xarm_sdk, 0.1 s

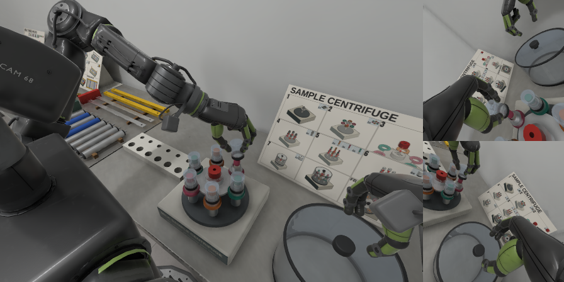R 341 -369 243, 0 0 -100, 81 58 0, 49, tips 15 15 124, 23 79 126, 6 79 125, -10 40 66, -21 39 60. L 388 -91 226, 24 -14 -96, -58 77 -26, 22, tips 15 -25 124, 24 -59 125, 7 -64 125, -10 -43 56, -22 -41 51. Base. Camera 67 -307 550, 57 54 -62, 67 -74 -3
right.set_servo_cartesian([341.2, -369.1, 243.0, 179.8, -0.1, 125.4])
right.set_gripper_position(435)
right.move_thumb(15.1, 14.7, 124.4)
right.move_index(23.4, 79.0, 125.6)
right.move_middle(6.1, 78.6, 125.2)
right.move_ring(-9.8, 40.3, 66.2)
right.move_little(-21.4, 39.3, 59.7)
left.set_servo_cartesian([388.2, -90.8, 225.6, -164.8, 5.8, -141.3])
left.set_gripper_position(193)
left.move_thumb(15.3, -24.9, 124.1)
left.move_index(24.4, -59.0, 124.8)
left.move_middle(6.6, -64.3, 125.1)
left.move_ring(-9.7, -42.9, 55.6)
left.move_little(-21.7, -41.5, 50.6)
base.move(0.0, 0.0, 0.0)

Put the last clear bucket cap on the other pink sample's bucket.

right.set_servo_cartesian([340.9, -369.2, 243.1, 179.8, -0.1, 125.4])
right.set_gripper_position(432)
right.move_thumb(14.9, 14.1, 124.4)
right.move_index(23.4, 78.9, 125.7)
right.move_middle(6.0, 79.0, 125.2)
right.move_ring(-9.9, 40.2, 65.5)
right.move_little(-21.0, 39.2, 59.1)
left.set_servo_cartesian([388.1, -91.2, 225.2, -165.1, 6.1, -141.3])
left.set_gripper_position(63)
left.move_thumb(17.7, -55.9, 112.9)
left.move_index(21.4, -45.1, 119.8)
left.move_middle(5.6, -48.6, 118.0)
left.move_ring(-9.9, -42.3, 56.1)
left.move_little(-21.1, -41.0, 51.1)
base.move(-0.1, 0.0, 0.0)
